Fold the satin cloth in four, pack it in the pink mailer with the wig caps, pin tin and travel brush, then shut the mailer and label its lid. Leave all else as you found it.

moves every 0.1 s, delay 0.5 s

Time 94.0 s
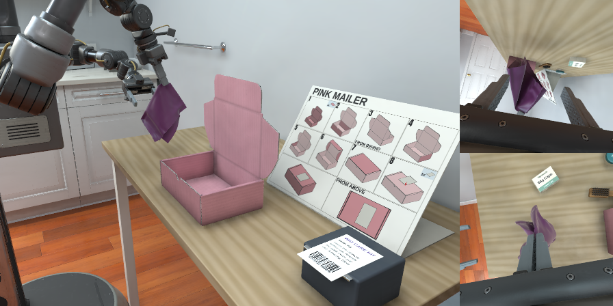C520 R445549548529593523563500422002e432456475 L421573587551547428582500558085e326532661

R497499504501483500500e507503492 L495499502
R497499504501483500500e508504492 L495499501500499500500
R496500504501483500500e509505493 L496498501500499500500
R496500504501483500500 L496498502500499500500
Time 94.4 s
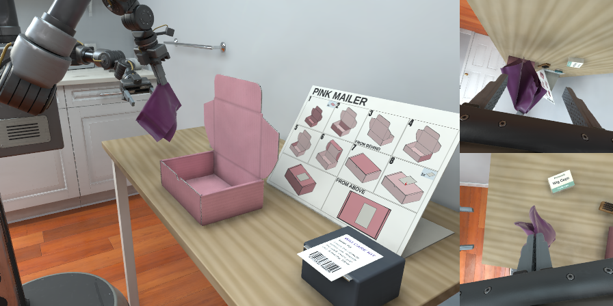C520 R444549549524593530578500437002e434457472 L419572588552547429581500559090e323533661

R496500504501483500500 L495499502500498500500
R496500504501483500500 L495499501
R495499504501483500500
R496499504501483500500
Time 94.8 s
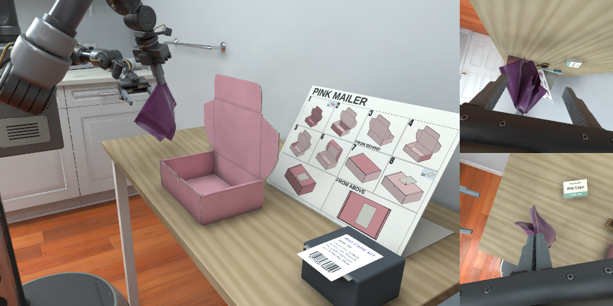C520 R442548551515592535592500461002e438459468 L417572589554547430579500561090e320533661

R497500504501483500500
R497500504501484500500
R496500503501484501500e506504498
R496499503501483500500
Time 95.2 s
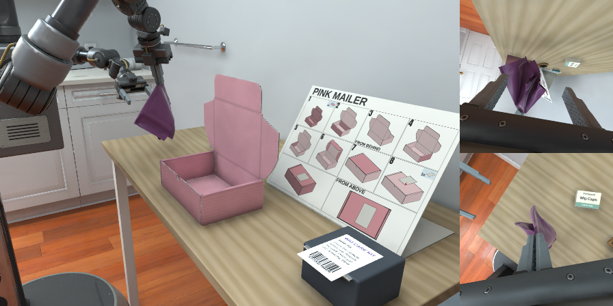C520 R440549553506592539599500484002e442462466 L415571589556547431578500563090e317533661

R497500503501483500500
R497500503501484500500
R498500502501490500500
hold
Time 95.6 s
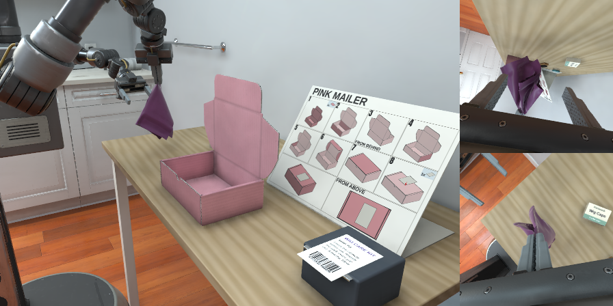C520 R439548555496591541600500509002e445464465 L415571589555547431578500563090e317532661

hold
hold
hold
hold
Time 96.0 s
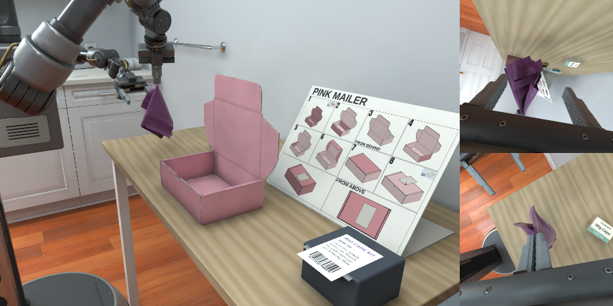C520 R438548556488591540596500529002e447465465 L415571589555547431578500563090e317532661

hold
hold
R500500500
hold
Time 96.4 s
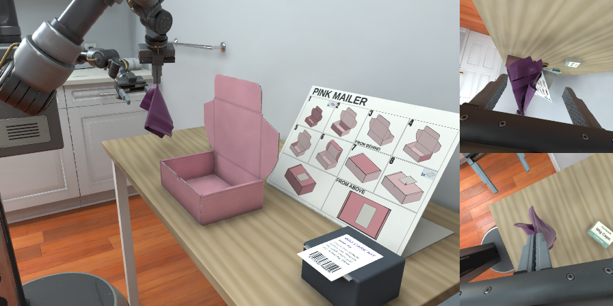C520 R437548556487591540595500532002e447466465 L415571589555547431578500563090e317532661

hold
hold
hold
hold
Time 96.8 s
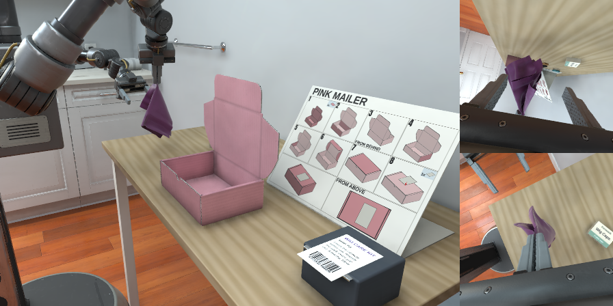C520 R437548556487591540595500532002e447466465 L415571589555547431578500563090e317532661

hold
hold
hold
hold
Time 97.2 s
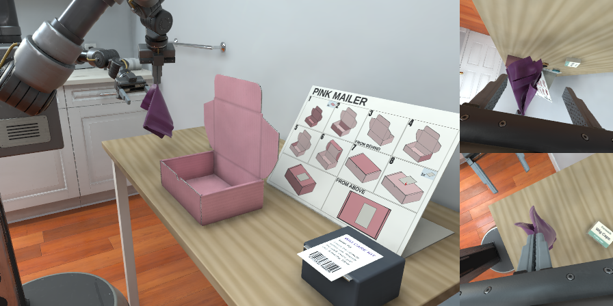C520 R437548556487591540595500532002e447466466 L415571589555547431578500563090e317532661

hold
hold
hold
L500499498
L502495490502498502500
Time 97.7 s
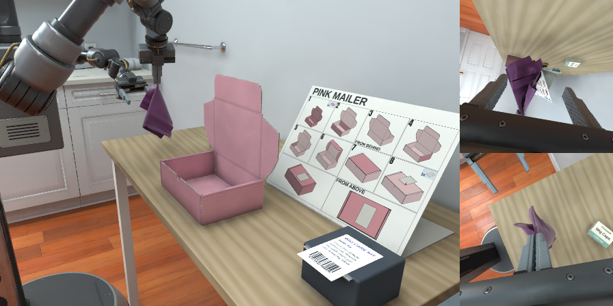C520 R437548556487591540595500532002e447466466 L415571589555547431578500563090e317532661

L503490481504496503500
L504488477504496504500
L504488478504496504504
L505490480505496504500
L505493482505496504500
L507495483505496504500
L508497483504496504500
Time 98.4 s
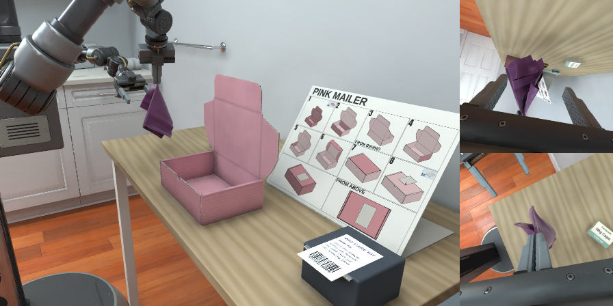C520 R437548556487591540595500532002e447466466 L416569586556550434576500565090e321530661

L509499484
L510502486501499501500
L510503487500500500503e520495494
L509505488500500500500
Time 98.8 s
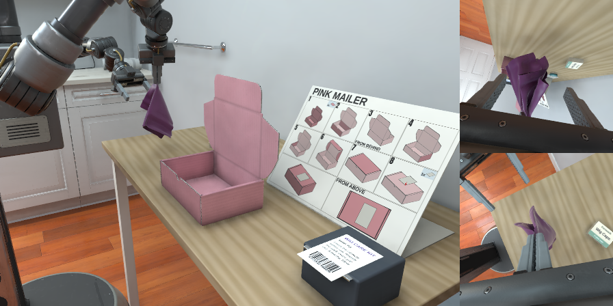C520 R437548556487591540595500532002e447466466 L418565576557558441572500570094e334522659

L509507489
L510509490500500500494
L512510491
L512511493
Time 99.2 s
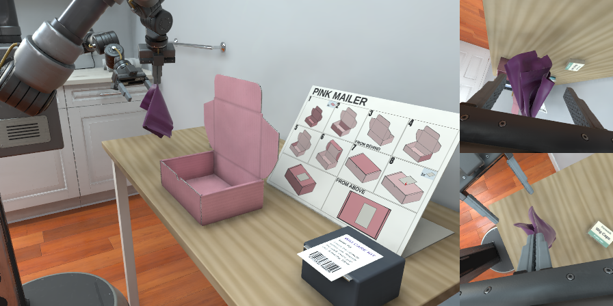C520 R437548556487591540595500532002e447466466 L422565570557561445570500572094e345518656

L507507495
hold
hold
L500499500
